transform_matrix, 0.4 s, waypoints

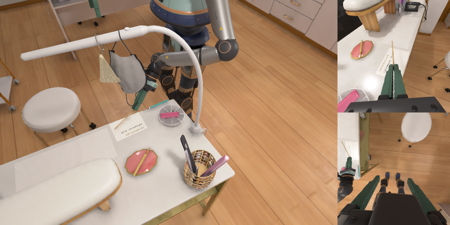R 459 17 366, 0 0 -100, 0 -100 0, 80. L 462 354 75, 70 31 -64, 41 -91 0, 3. Camera 613 932 793, -29 -53 -79, -87 49 0
right matrix: 1.000 0.000 0.000 0.459 0.000 -1.000 0.000 0.017 0.000 0.000 -1.000 0.366; gripper: 0.080
left matrix: 0.587 0.408 0.699 0.462 0.262 -0.913 0.313 0.354 0.766 -0.001 -0.643 0.075; gripper: 0.003

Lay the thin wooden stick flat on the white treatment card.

left matrix: 0.588 0.407 0.699 0.461 0.262 -0.914 0.311 0.354 0.765 0.000 -0.644 0.031; gripper: 0.000
